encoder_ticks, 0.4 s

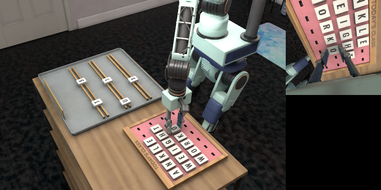R joints -27 44 10 103 -12 34 -46, 438 280 50, 0 0 -100, 100 0 0, 41. Torso joints 408. Base. Camera 976 943 957, -38 -65 -66, -85 52 -1
1746,2546,2163,3219,1910,2438,1524,41,408,0,0,2048

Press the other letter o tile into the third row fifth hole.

1745,2552,2161,3221,1909,2431,1526,30,407,0,0,2048
